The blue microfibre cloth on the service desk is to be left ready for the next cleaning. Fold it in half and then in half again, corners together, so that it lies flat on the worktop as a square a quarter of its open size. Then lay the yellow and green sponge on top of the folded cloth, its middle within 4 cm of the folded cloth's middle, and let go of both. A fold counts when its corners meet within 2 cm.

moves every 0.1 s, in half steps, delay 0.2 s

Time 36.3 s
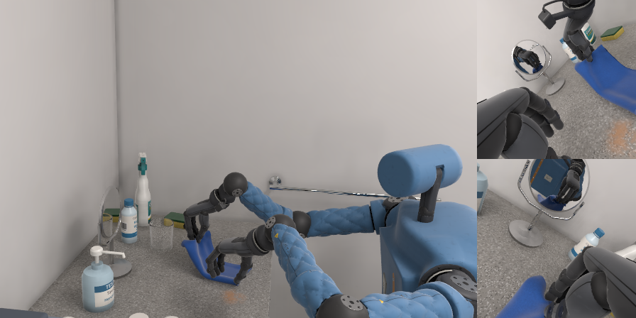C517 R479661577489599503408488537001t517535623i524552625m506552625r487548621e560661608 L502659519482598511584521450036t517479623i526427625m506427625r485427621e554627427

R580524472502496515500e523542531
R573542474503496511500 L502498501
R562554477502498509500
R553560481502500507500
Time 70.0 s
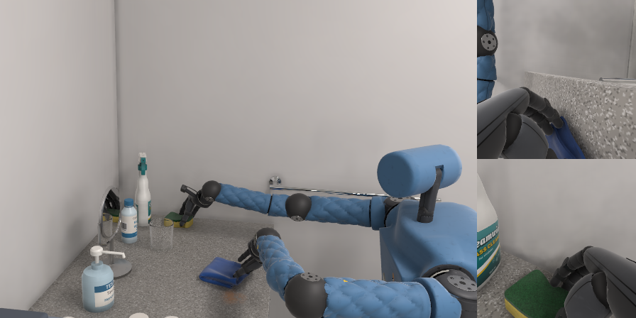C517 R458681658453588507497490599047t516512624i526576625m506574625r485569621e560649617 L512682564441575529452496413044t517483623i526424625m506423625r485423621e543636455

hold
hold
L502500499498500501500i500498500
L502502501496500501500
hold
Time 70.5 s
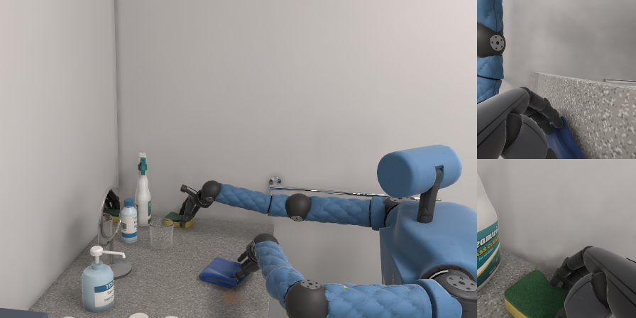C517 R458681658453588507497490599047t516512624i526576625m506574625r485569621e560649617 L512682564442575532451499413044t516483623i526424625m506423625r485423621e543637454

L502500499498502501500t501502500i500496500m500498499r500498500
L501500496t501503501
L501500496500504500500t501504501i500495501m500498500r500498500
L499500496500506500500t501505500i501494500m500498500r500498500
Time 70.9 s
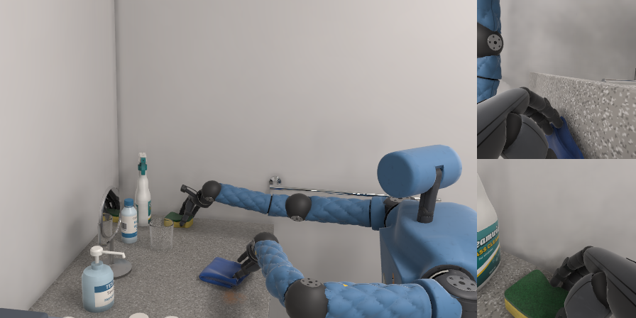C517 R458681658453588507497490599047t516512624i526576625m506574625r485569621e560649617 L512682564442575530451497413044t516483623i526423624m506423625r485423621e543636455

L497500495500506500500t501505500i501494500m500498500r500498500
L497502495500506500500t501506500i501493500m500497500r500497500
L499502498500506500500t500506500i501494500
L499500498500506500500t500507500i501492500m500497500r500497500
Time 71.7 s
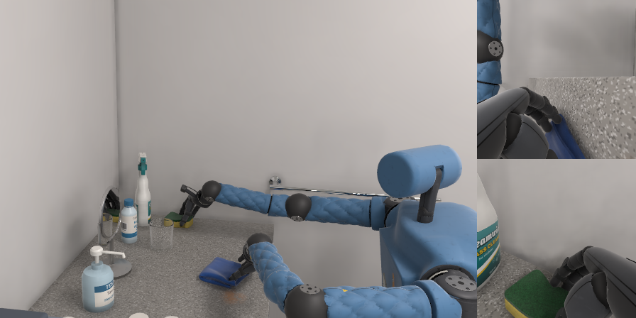C517 R458681658453588507497490599047t516512624i526576625m506574625r485569621e560649617 L511682563444575535445498417059t517492624i527415625m506417624r484417621e543639454

L499440481505500497500t500502500i500501500m500496500r500496500
L492442475t500499500e504482485
L486452474t500498501i500502500
L490470483
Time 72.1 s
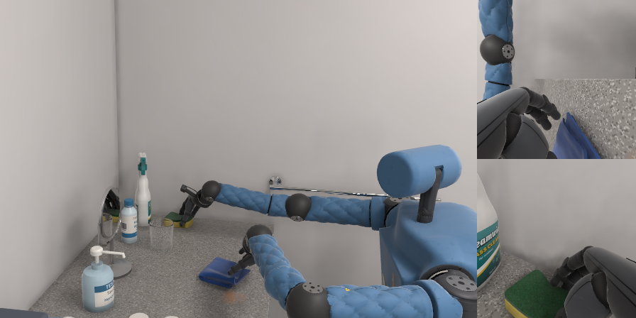C517 R458681658453588507497490599047t516512624i526576625m506574625r485569621e560649617 L511673560445576536444499417071t517498623i528408625m506413624r484413621e544636451

L498490493i500501500
hold
hold
R514472495 L503496490
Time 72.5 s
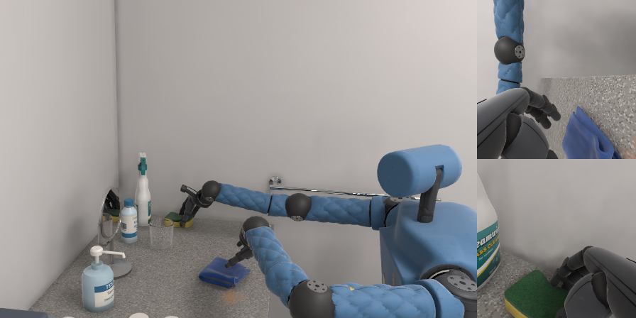C517 R458681658453588507497490599047t516512624i526576625m506574625r485569621e560649617 L509667557446576536444500417069t517496624i527410625m506411624r484411621e544633449

R523448492500498500500 L502496484
R529448477500490500500 L503496480
R532462459500482500500 L505496483
R530470450500478500500 L503496480
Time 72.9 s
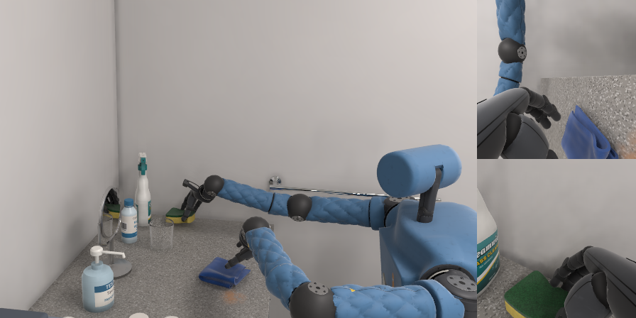C517 R460674657453588507495490599046t516512624i526576625m506574625r485569621e562651620 L509667555446576536444499417069t517496624i527411625m506411624r484411621e545634447

R531476438500472500500 L502494476
R535482425500466500500 L501494467
R536484421500464500500e524528525 L502494463
R534484420498462499500 L502492461
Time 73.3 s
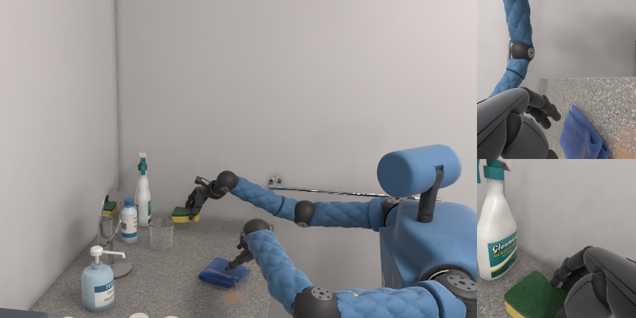C517 R468669642452588497474489596046t516512624i526575625m506574625r485569621e569662631 L509666549445576536444499417069t517496624i527411625m506411624r484411621e546634442

R534486420498462499500 L503492459
R534488420498464499500 L503494459e513498468
R535488418500464500500 L501494459e512500470
R537490419500462500500 L503492459e512506472
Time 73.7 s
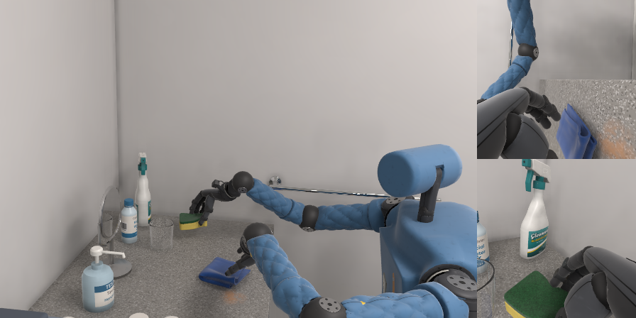C517 R475666625455588484449490585046t516512624i526575625m506574625r485569621e574667635 L509665540445576536444499417069t517496624i527411625m506411624r484411621e549634434

R536494421499462498500 L501494459e511510474
R536494421499464498500 L501492459e514504473
R536496421500464500500 L503492459
R536498421500462500500 L502492461
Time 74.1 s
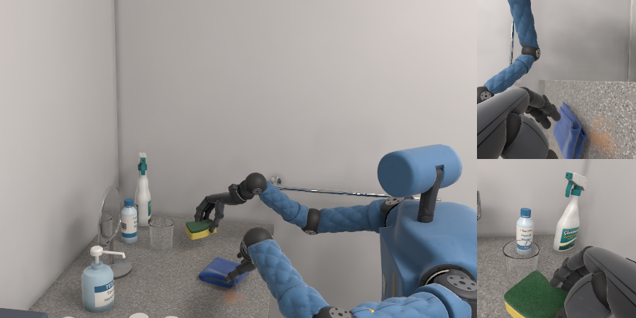C517 R483665607462588472427490568046t516512624i526575625m506574625r485569621e576670636 L509664531446576536444499417069t517496624i527411625m506411624r484411621e552635427

R538498421498462499500 L502494463
R538500419498464499500 L501494465
R538500419500464500500 L502494469
R537504423500464500500e496508491 L501494473
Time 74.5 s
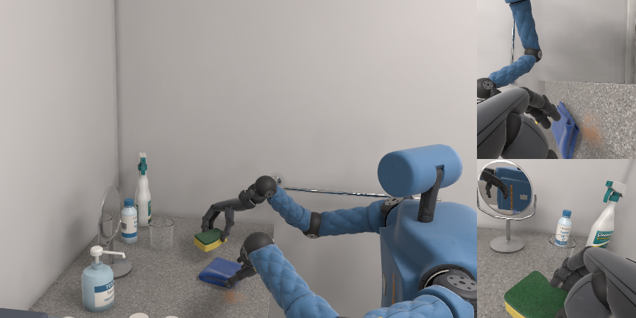C517 R491665589471588463411490545046t516512624i526575625m506574625r485569621e577674635 L509663523445575536444499417069t517496624i527411625m506411624r484411621e555636421

R533518430498468499500e502514492 L500494477
R527534445498474499500 L501494480
R517544469500486500500 L502494484
R507542489 L503496488
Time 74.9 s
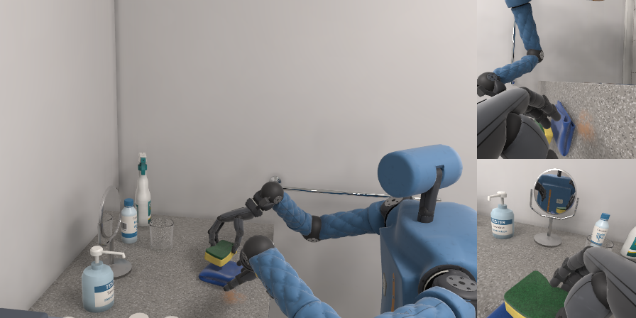C517 R498669575480588457404490525046t516512624i526575625m506574625r485569621e577676633 L509662518446576536444499417069t517496624i527411625m506411624r484411621e557637419

R502522501
hold
R502498501
hold
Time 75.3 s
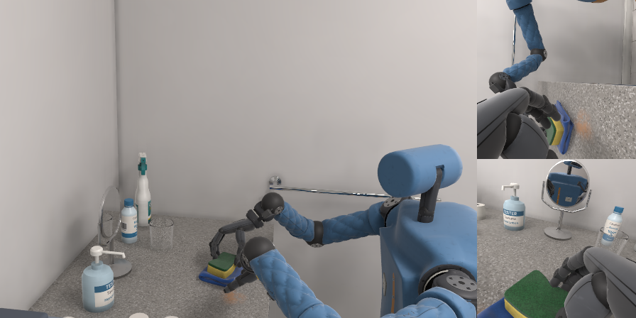C517 R499676572481588457403490521046t516512624i526575625m506574625r485569621e580680633 L509662516446576536444500417069t517496624i527411625m506411624r484411621e558637417

hold
hold
R499498502
L501498502
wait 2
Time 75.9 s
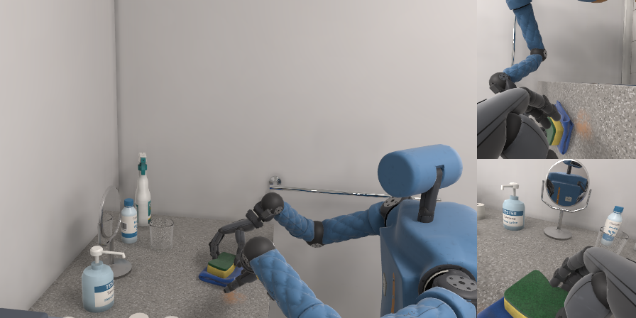C517 R499676573481588457403490521046t516512624i526575625m506574625r485569621e580680633 L509662516446576536444499417069t517496624i527411625m506411624r484411621e558637417

R502498501
hold
Rt500503500i500500501m500501500r500501501
Rt500493501i501511502m500512501r499514502
Rt500483500i502520501m500524500r498526501
Rt501482499i502522499m500525499r497527499
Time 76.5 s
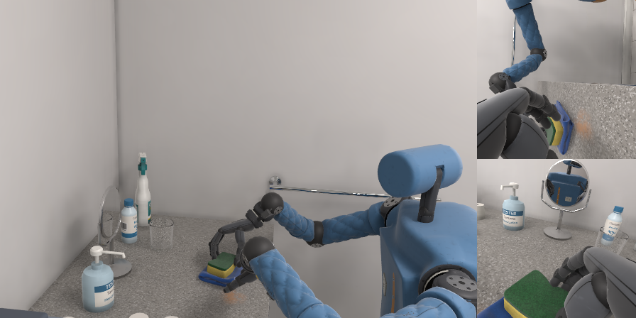C517 R499676573481588456403490521049t516511624i526577626m506575625r485570622e580680633 L509662517446576536444499417069t517496624i527411625m506411624r484411621e558637417

Rt501485497i502517497m500518498r498521498
Rt500493498i501508498
Rt500498499
hold
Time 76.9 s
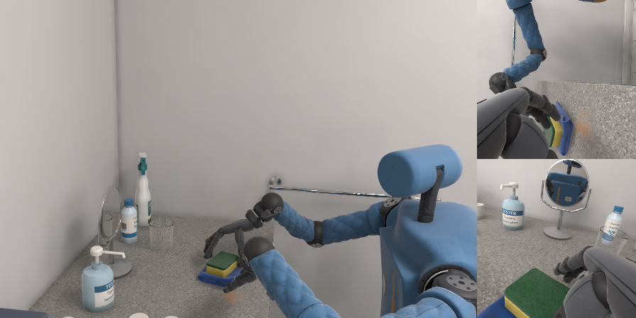C517 R499676573481588457403490521094t517490623i528600625m506602625r483601621e580680633 L509662517446576536444499417069t517496624i527411625m506411624r484411621e558637417

R502486501
R502468501
R501448502
R502434509
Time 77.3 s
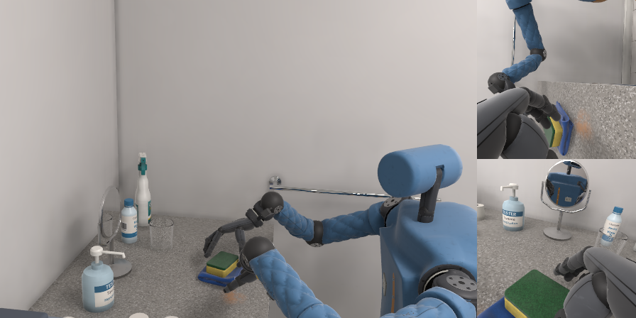C517 R499674573481588456403490521094t517491623i528600625m506603624r482602621e580680633 L509662517446576536444499417069t517496624i527411625m506411624r484411621e558637417

R504434524
R503444544
R502456554
R503468549
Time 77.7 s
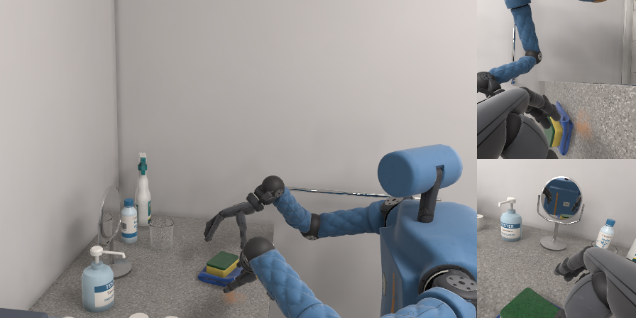C517 R499662576481588457403490521094t517491623i528600625m506603624r482602621e576673633 L509662516446576536444499417069t517496624i527411625m506411624r484411621e558637417

R504480532
R503490513
R501496502
hold
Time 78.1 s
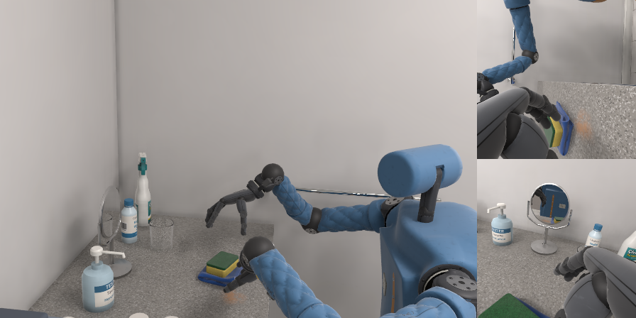C517 R499656585481588456403490521094t517491623i528600625m506603624r482602621e577669638 L509662517446576536444499417069t517496624i527411625m506411624r484411621e558637417

hold
Li500499501m500501500
Lt500504500i501495501m500511498r501506499
Lt500510500i501490501m500533482r502528490
Lt500514499i501487499m500541464r503546467
Lt500513498i501490498m500532459r503541453
Lm500514471r501521461
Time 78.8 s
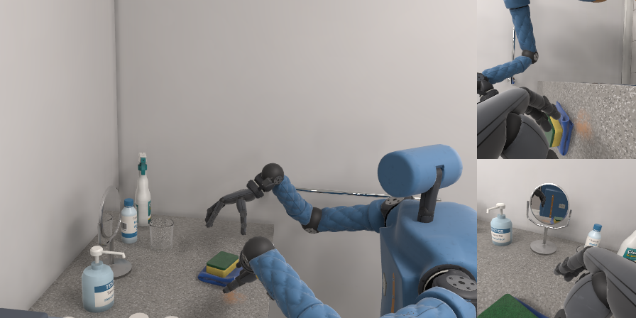C517 R499656585481588457403490521094t517491623i528600625m506603624r482602621e577669638 L509662517446576536444499417069t517503624i528402626m506434615r485429616e558637417

hold
Lm500501494r500501493
Lm500500496r500500495
Lr500499495
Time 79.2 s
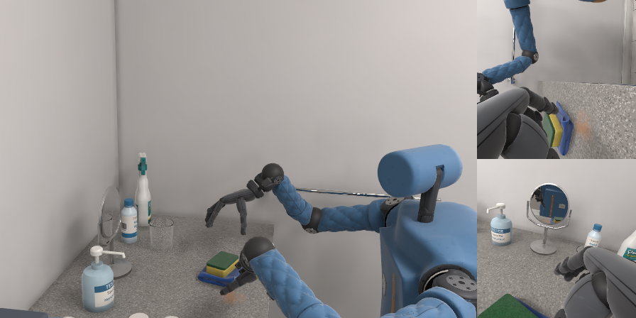C517 R499656585481588456403490521094t517491623i528601625m506603624r482602621e577669638 L509662517446576536444499417070t517513622i529396624m506456579r487460573e558637417

Lr500499497
hold
hold
hold
